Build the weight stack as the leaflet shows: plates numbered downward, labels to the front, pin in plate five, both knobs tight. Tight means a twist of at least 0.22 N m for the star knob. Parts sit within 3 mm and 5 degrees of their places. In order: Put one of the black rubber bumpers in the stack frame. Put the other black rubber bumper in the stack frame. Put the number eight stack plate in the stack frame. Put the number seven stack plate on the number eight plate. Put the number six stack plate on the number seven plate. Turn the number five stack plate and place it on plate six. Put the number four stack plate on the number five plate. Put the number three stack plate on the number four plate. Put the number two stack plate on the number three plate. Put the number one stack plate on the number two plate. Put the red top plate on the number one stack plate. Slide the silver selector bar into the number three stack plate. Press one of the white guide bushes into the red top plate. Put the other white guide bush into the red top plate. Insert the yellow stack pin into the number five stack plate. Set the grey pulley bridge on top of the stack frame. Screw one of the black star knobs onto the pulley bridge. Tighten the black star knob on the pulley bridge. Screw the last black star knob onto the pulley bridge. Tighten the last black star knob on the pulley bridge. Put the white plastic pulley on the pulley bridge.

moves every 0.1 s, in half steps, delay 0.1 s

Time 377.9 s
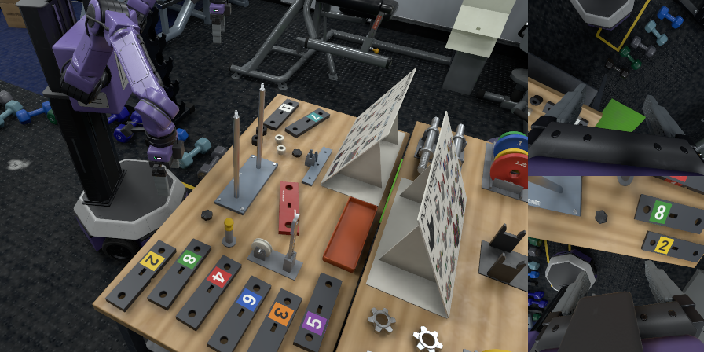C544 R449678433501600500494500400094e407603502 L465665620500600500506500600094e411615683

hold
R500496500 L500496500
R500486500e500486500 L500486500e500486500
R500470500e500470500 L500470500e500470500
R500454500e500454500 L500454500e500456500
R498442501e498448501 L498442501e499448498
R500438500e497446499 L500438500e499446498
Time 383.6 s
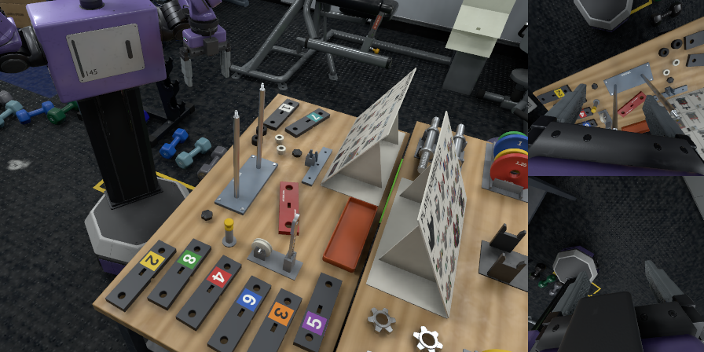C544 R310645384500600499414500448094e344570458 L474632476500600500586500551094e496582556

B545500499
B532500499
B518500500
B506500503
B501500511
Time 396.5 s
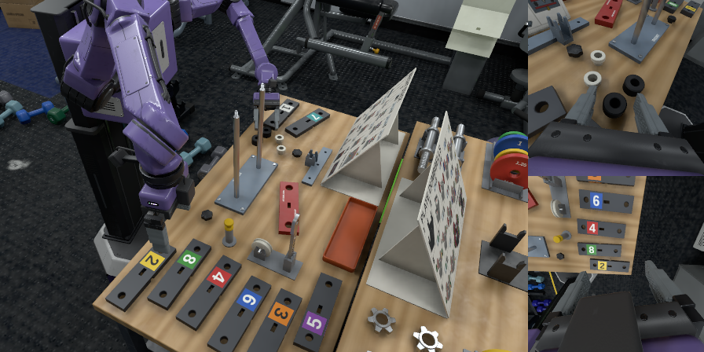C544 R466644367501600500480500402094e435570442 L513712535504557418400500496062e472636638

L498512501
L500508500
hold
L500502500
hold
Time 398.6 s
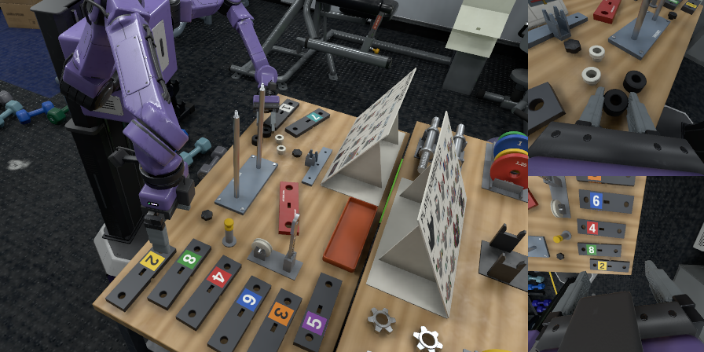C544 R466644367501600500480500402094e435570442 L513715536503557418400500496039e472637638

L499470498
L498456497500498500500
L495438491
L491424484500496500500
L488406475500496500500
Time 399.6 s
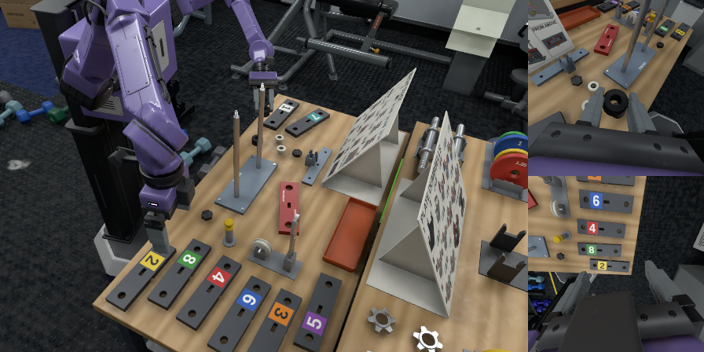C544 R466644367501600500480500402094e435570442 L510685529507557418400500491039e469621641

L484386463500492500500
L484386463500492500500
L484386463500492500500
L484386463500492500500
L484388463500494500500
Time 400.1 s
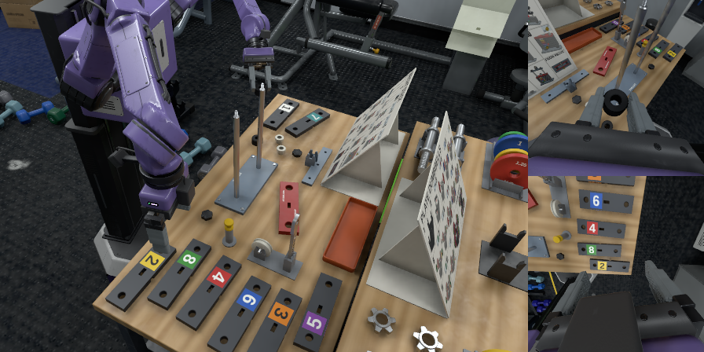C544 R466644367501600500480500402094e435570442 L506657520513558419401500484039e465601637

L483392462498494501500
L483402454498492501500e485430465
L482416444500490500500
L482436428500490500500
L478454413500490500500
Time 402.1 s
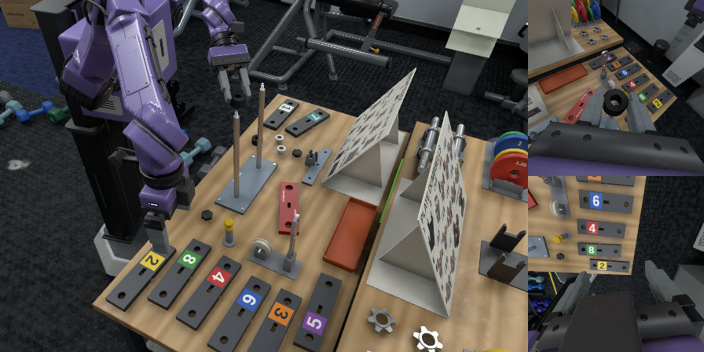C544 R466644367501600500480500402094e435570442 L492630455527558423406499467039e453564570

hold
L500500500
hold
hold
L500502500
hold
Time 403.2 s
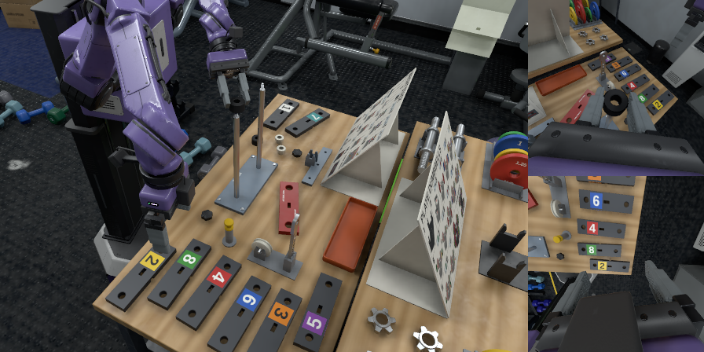C544 R466644367501600500480500402094e435570442 L492633454527557423406500467039e452564568

L499520503
L501518502
L500518500
L500518500
L500518500
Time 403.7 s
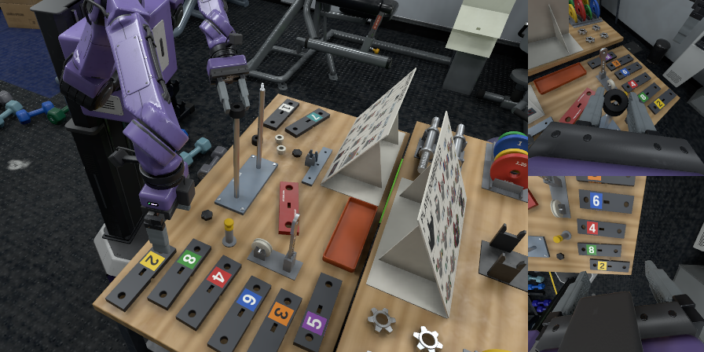C544 R466644367501600500480500402094e435570442 L492637454527557423406500467039e451564566

L500516500
L500516500
L501518502
hold
L501502502
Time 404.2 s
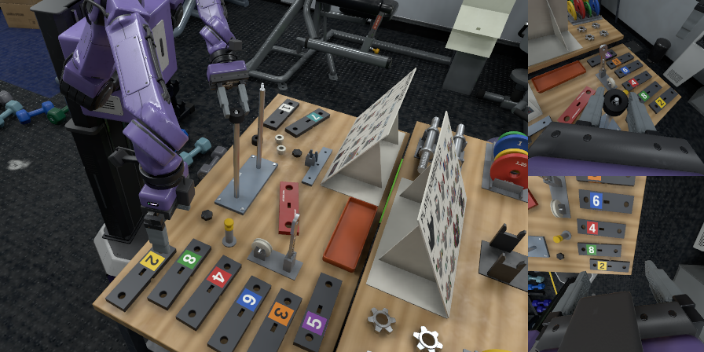C544 R466644367501600500480500402094e435570442 L491640454527557423406500467039e450564563

hold
L500500500
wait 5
L501506502500502500500
L501514502500504500500
L501526502500506500500e528514500
L500538500500510500500
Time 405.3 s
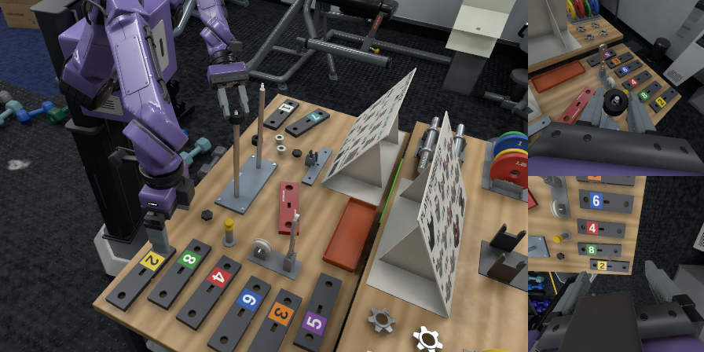C544 R466644367501600500480500402094e435570442 L491641454526557422405500468039e451565563

L501550502500512500500
L501558502500514500500
L501564502500512500500e536526482
L501566502500510500500
L501568502500508500500
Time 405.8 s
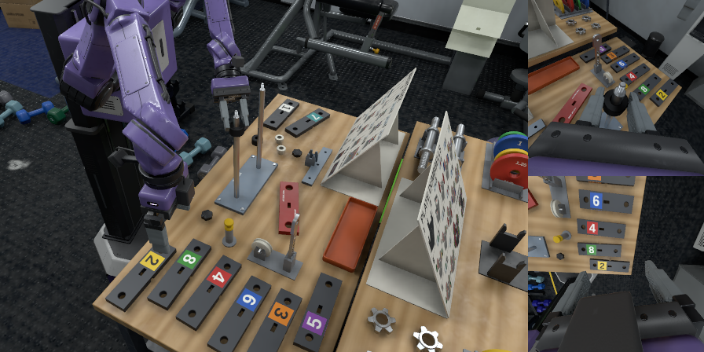C544 R466644367501600500480500402094e435570442 L491652454519557420403500476039e460570562

L501570502
L501572502
L501572502500502500500
L503574501e521536465
L503574501e534544474
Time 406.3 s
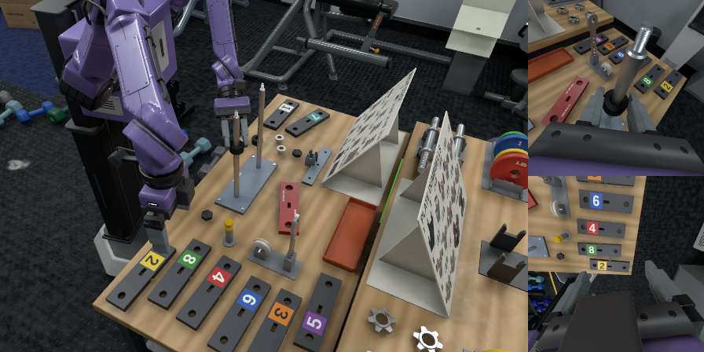C544 R466644367501600500480500402094e435570442 L491669454516557419402499480039e465578552

L501574502e536546479
L501574502e536550482
L501574502502500499500
L501572502e529552479
L501574502
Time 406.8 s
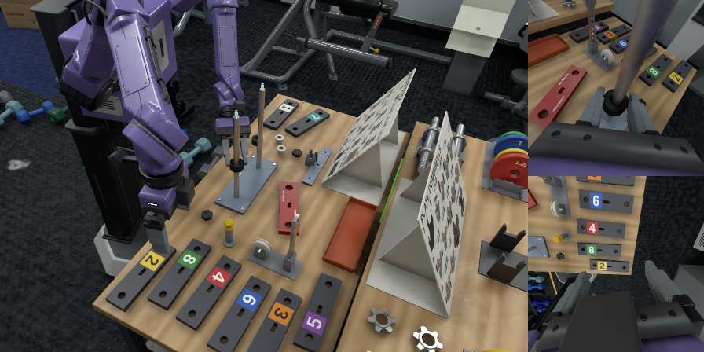C544 R466644367501600500480500402094e435570442 L491684454515557419402499481039e471587549

L501572502e528554480
L501572502e529558486
L501568502
L501562502e527556494
L501554502e524552498
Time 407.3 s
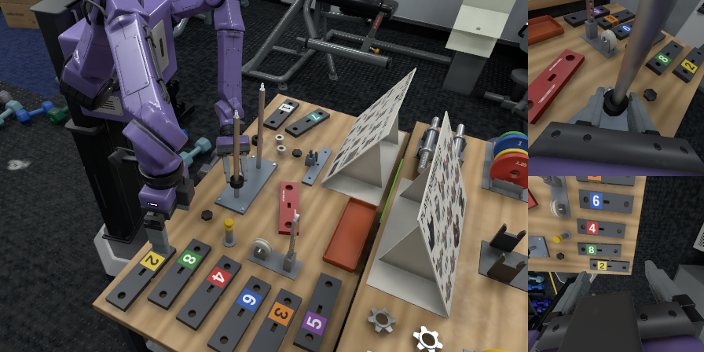C544 R466644367501600500480500402094e435570442 L491702454515557419402499481039e479602544

L502542499
L501532502
L501522502
L501518502
L501514502e506514503
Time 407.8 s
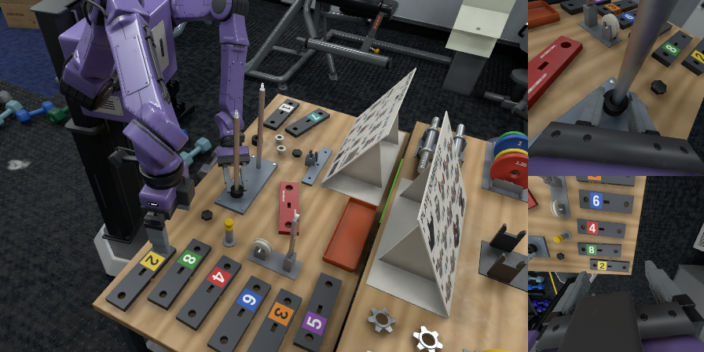C544 R466644367501600500480500402094e435570442 L491710454515557420402499481039e481608544

hold
hold
hold
L503502501500500500523
hold
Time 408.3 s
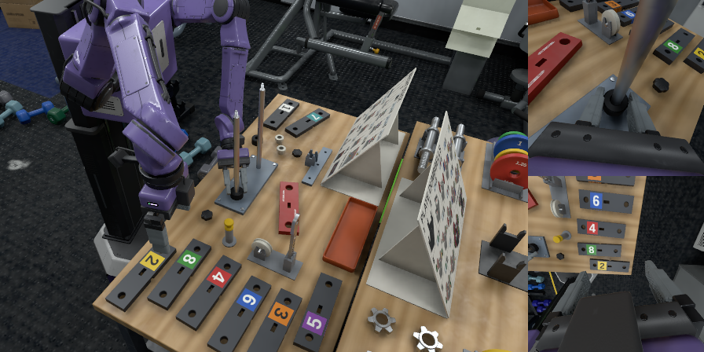C544 R466644367501600500480500402094e435570442 L491711454515557420402499481039e482610545

hold
hold
L498498501
L497494506
L495490515
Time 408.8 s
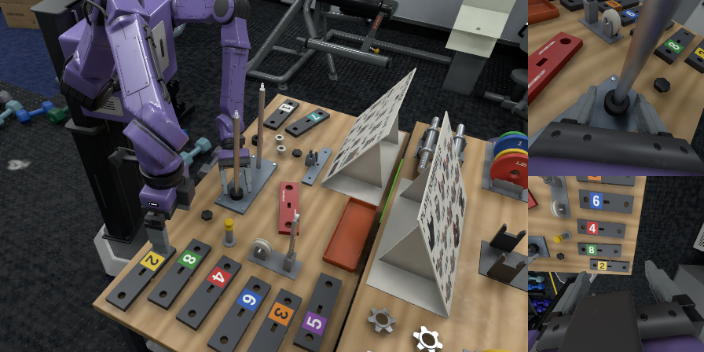C544 R466644367501600500480500402094e435570442 L491712455515557420402499481062e482610545

L492484526
L488478539
L486470552
L485466562e509456543
L490468570
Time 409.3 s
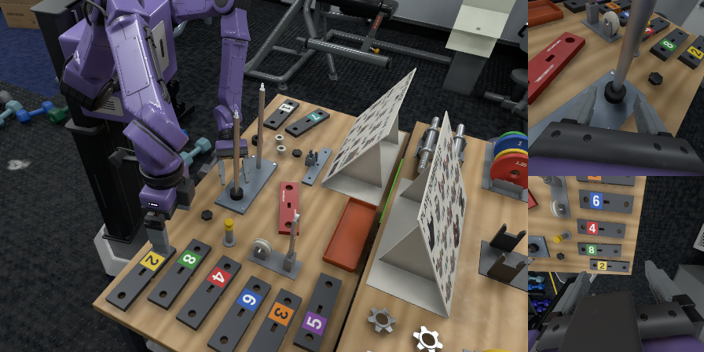C544 R466644367501600500480500402094e435570442 L489706464515557420402500481062e483603550

L494474577500500500500
L499482583
L501488591
L506492596
L511494600
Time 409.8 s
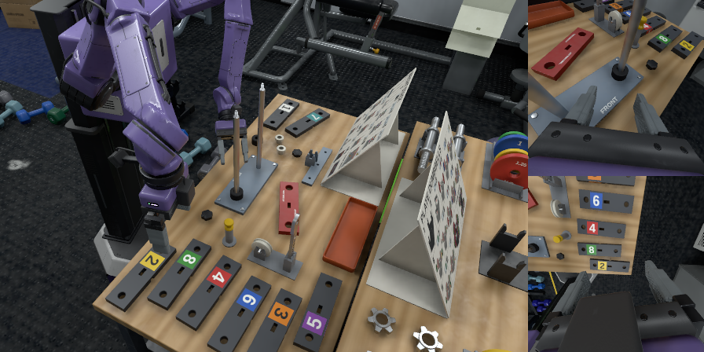C544 R466644367501600500480500402094e435570442 L488702481516557420402500481062e485597561

L514498598500504500500
L521502597500506500500
L529504592500510500500
L535506590500512500500
L542510586500514500500
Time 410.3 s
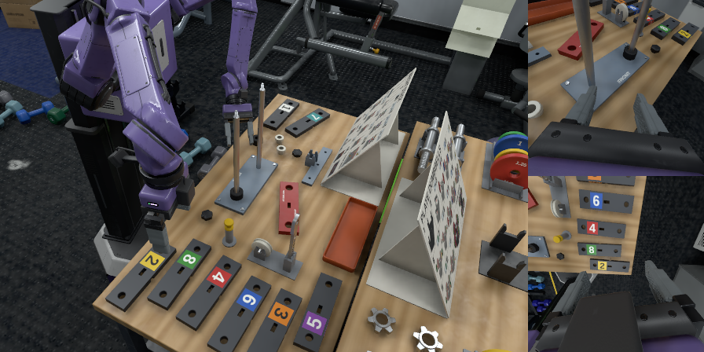C544 R466644367501600500480500402094e435570442 L493702504512557419401500486062e488595584

L543512584500514500500
L544516576500514500500e497508552
L540518567501512502500
L536518551
L530516536
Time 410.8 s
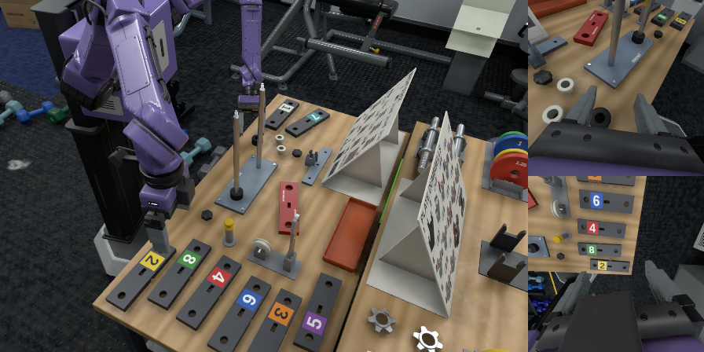C544 R466644367501600500480500402094e435570442 L502705520504557418400500495062e488597596

L523514524500502500500
L516510516
hold
hold
hold
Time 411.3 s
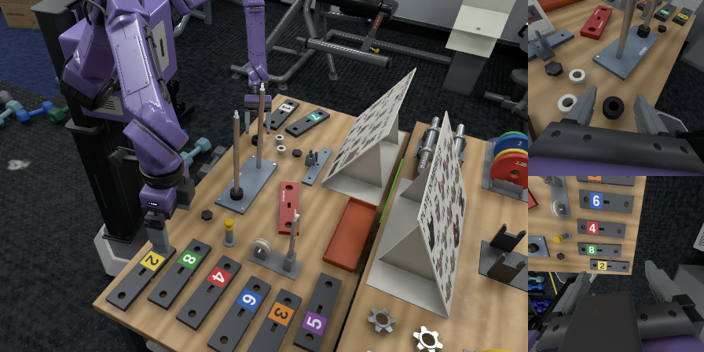C544 R466644367501600500480500402094e435570442 L505707524503557418400500496062e489598596

L500502500
L500504500
L500510500
L500514500
L498518501
L498518501502500499500
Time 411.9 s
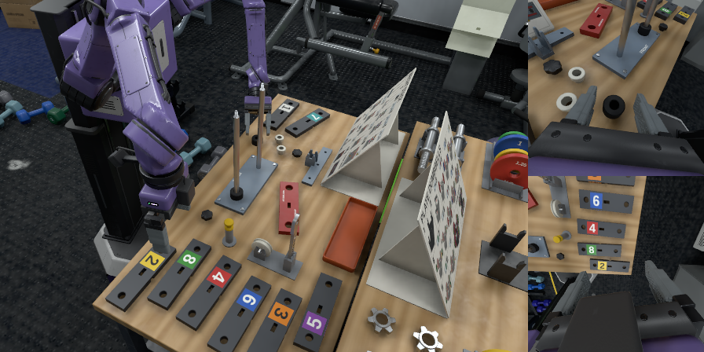C544 R466644367501600500480500402094e435570442 L505709524503557418400500496062e490600596

L500520500
L500522500
L499520498
L499518498e508514493
L500512500
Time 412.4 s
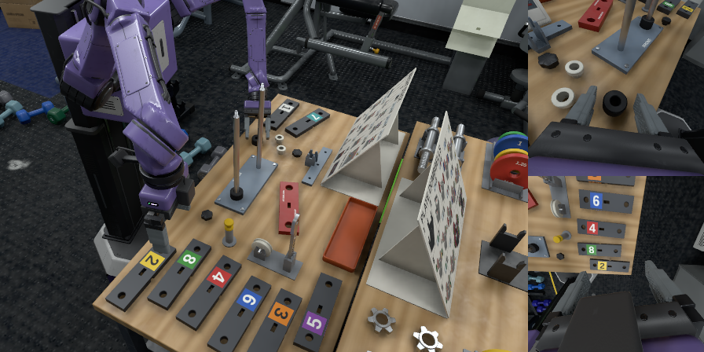C544 R466644367501600500480500402094e435570442 L505714524503558418400500496062e492604596

L500508500
hold
hold
hold
L500500500500498500460
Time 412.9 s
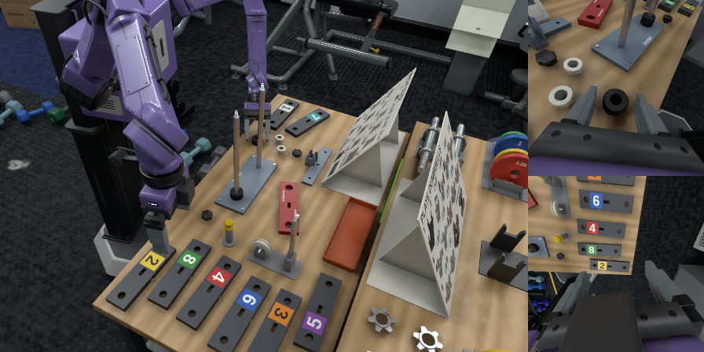C544 R466644367501600500480500402094e435570442 L505715524503558418400500496062e492605595

L500500500500498500460
L500500500500500500460
L498500501500500500490
L498500501500500500490
L500500500500500500490
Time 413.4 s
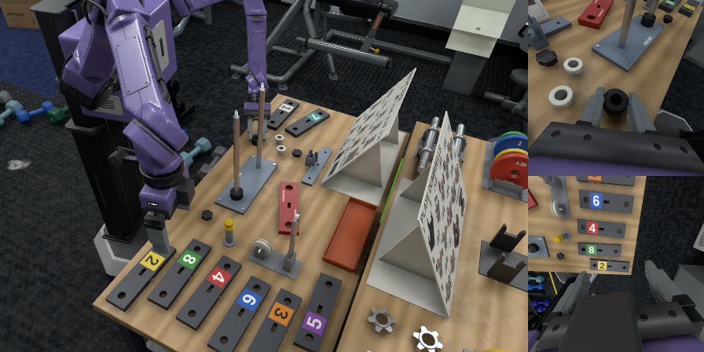C544 R466644367501600500480500402094e435570442 L505715524504558418400500495039e492605595

L500500500
hold
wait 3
L500494500
L500486500
L500472500
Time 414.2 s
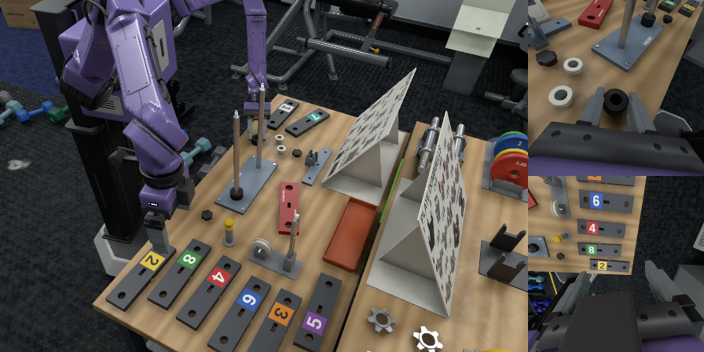C544 R466644367501600500480500402094e435570442 L505714524504558418400500496039e492605595

L501458497
L500438493498502501500e476446495
L499422487498506501500
L496406481498508501500
L496396477500508500500
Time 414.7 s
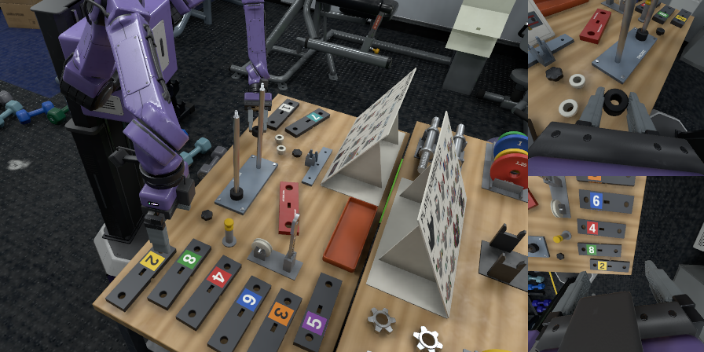C544 R466644367501600500480500402094e435570442 L505700522502557418400500498039e486592595

L497390474500510500500e439416482
L498386471500510500500
L498386471500512500500
L497384470500510500500e429430481
L495384471498512501500
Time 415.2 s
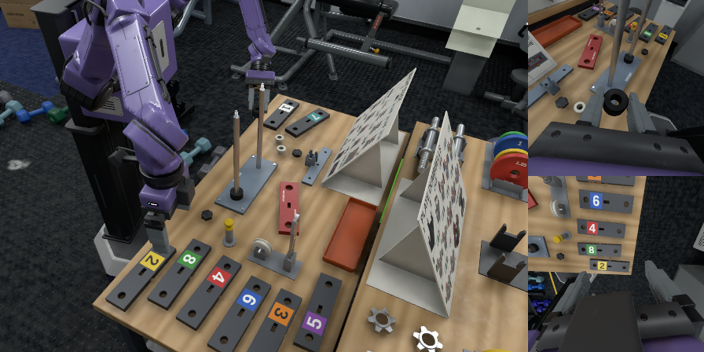C544 R466644367501600500480500402094e435570442 L505675516496558418400500505039e471574591

L495386471498510501500
L498386471498510501500e432456486
L498386471500510500500
L498386471500512500500
L497390470500512500500
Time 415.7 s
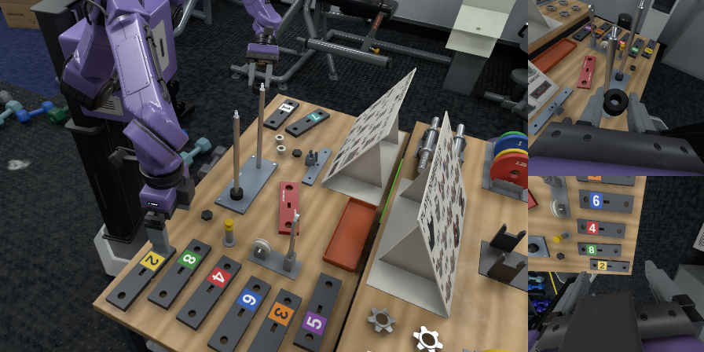C544 R466644367501600500480500402094e435570442 L504649509489558419401500513039e456564588

L499402466498510501500
L501416458498510501500e478490482
L505438449498510501500
L508456442500510500500
L508476442
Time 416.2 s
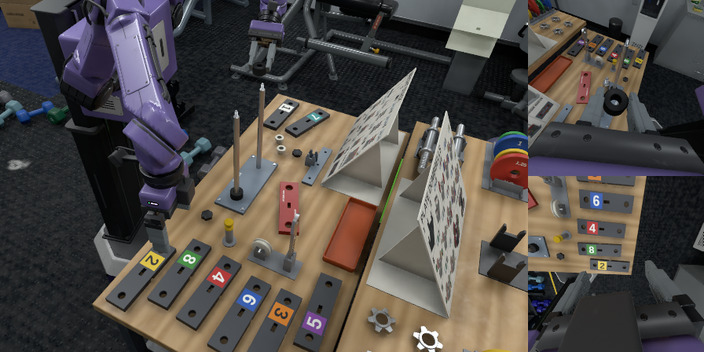C544 R466644367501600500480500402094e435570442 L504632500482558420402499521039e452562584

L510488446498504501500
L509496456497502499500
L507500464
L504502475
L502502483500500500500
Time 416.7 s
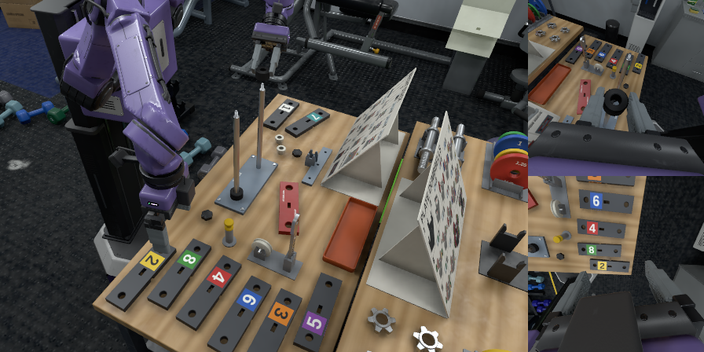C544 R466644367501600500480500402094e435570442 L506631490480557420403500524039e456564578

L502500492
hold
hold
hold
L500502500
L499504498
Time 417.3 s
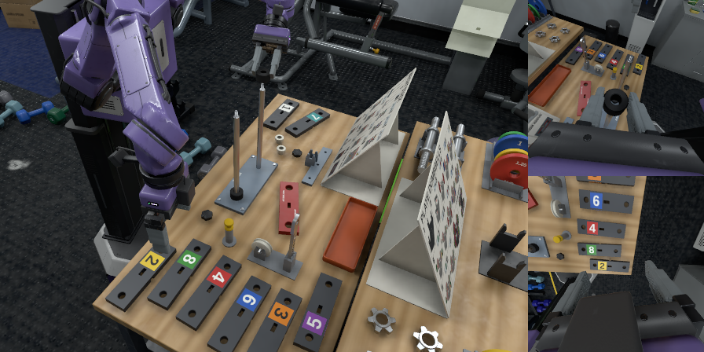C544 R466644367501600500480500402094e435570442 L507631489481557420403500523039e456564578

L499508498
L499512498
L500514500
L500516500
L500518500
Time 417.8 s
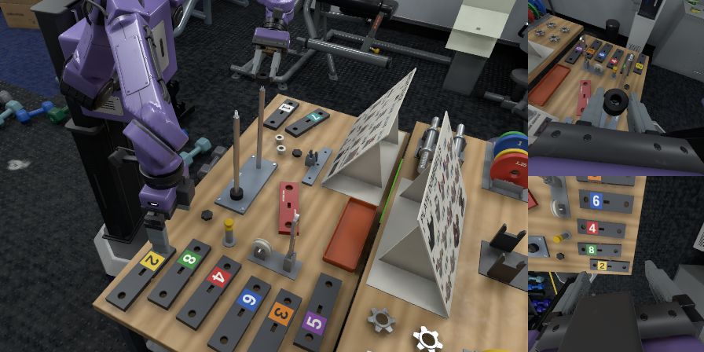C544 R466644367501600500480500402094e435570442 L506633488480557420403499523039e457565577

L500518500
L500518500e504504491
L500518500
L500520500
L500520500
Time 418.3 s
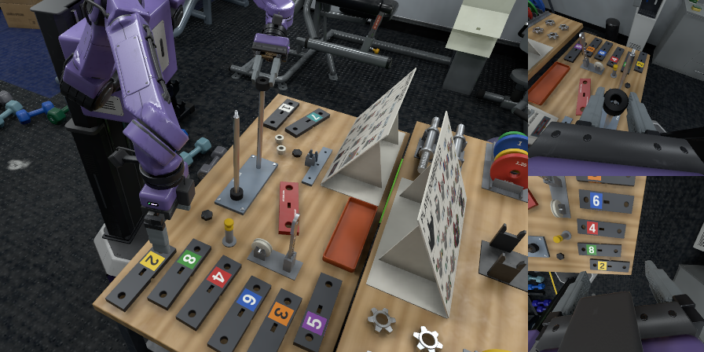C544 R466644367501600500480500402094e435570442 L506637488481557420403500523039e459566576

L500518500
L500516500
L500510500
L500506500
L500504500
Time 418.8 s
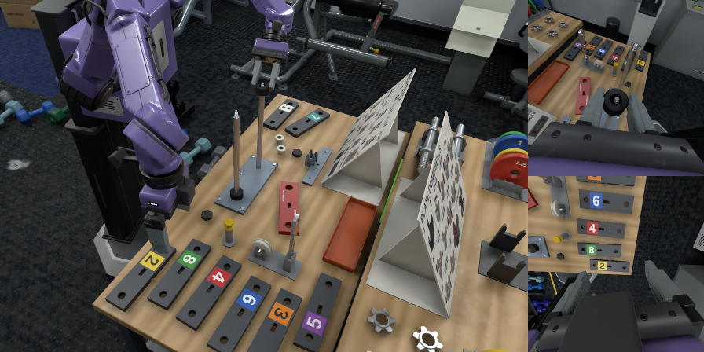C544 R466644367501600500480500402094e435570442 L507640488480557420403499523039e460567576

hold
hold
hold
L500506500
L500516500
L500532500
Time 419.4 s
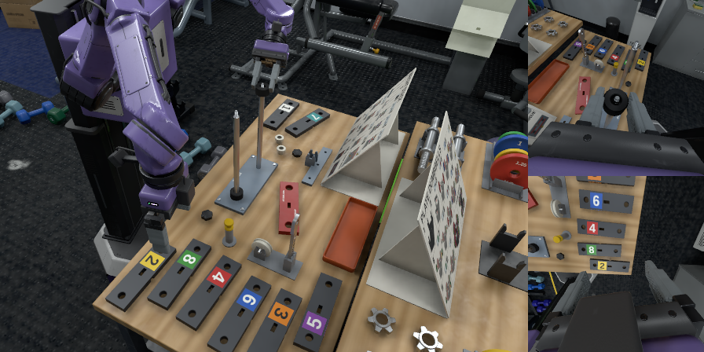C544 R466644367501600500480500402094e435570442 L506642488481557420403500523039e461567575

L498546501
L498560501
L498572501e531522485
L498578501
L498580501
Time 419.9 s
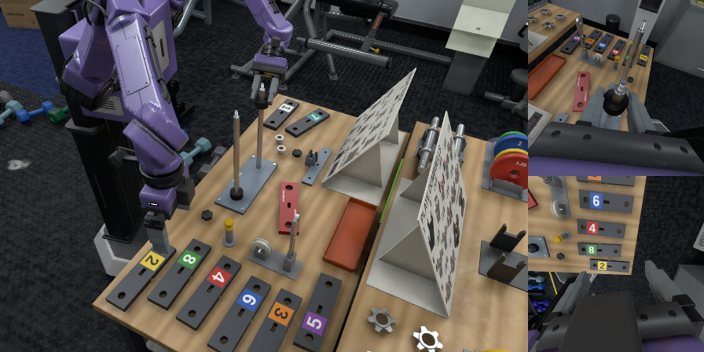C544 R466644367501600500480500402094e435570442 L506655488480557420403499524039e467572573

L500578500
L500576500
L500576500502500499500
L498576501e535540485
L498576501
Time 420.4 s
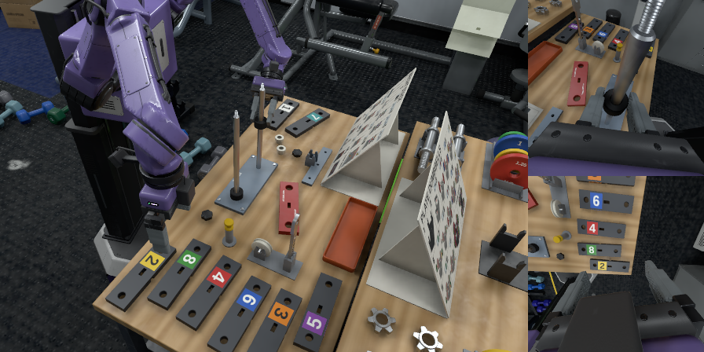C544 R466644367501600500480500402094e435570442 L506673488480558421403500524039e476580571

L500576500
L500578500
L499578503e534550487
L499578503
L501576502
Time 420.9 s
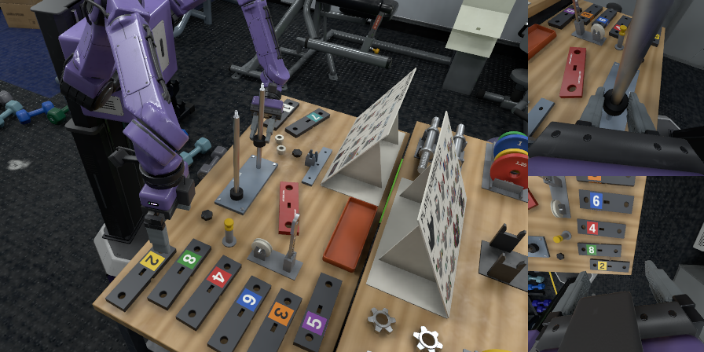C544 R466644367501600500480500402094e435570442 L506689488480558421403499524039e483589569

L500576500
L500572500
L498564501e519548489
L499552503
L499540503
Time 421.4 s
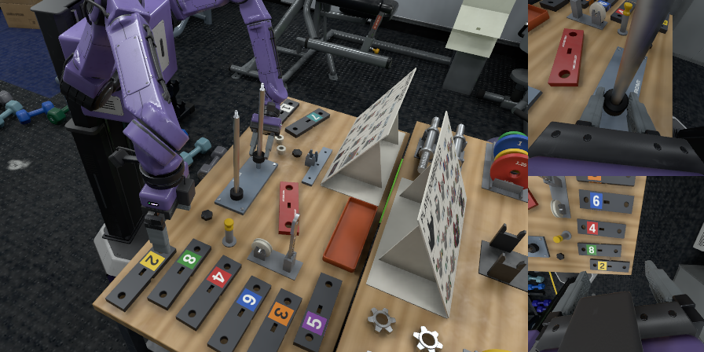C544 R466644367501600500480500402094e435570442 L506706488480558421403500524038e490603566

L500532500
L500524500
L500518500
L500512500
L500508500
